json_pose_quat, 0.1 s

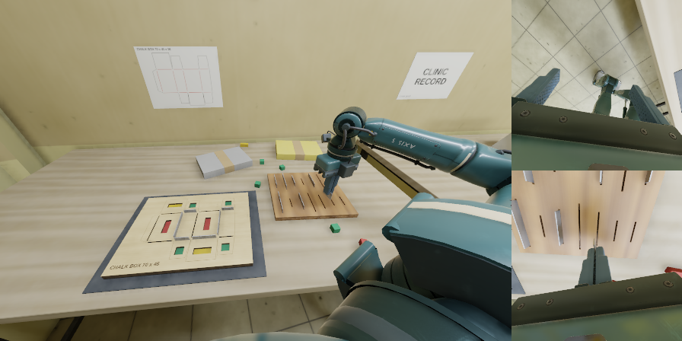R 303 -455 85, 0 -1 -100, -25 -97 1, 1. L 360 369 127, 0 0 -100, 30 -95 0, 110. Base. Head -34 35. Camera 102 -50 426, 68 -46 -57, -56 -83 0
{"right": {"position": [0.303, -0.455, 0.085], "rotation": [0.004, 0.992, -0.125, 0.000], "gripper": 0.001}, "left": {"position": [0.360, 0.369, 0.127], "rotation": [0.001, -0.989, -0.150, -0.002], "gripper": 0.110}, "base": [0.000, 0.000, 0.000], "head": [-0.598, 0.603]}

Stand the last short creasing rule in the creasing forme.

{"right": {"position": [0.317, -0.392, 0.084], "rotation": [0.004, 1.000, 0.006, 0.000], "gripper": 0.000}}
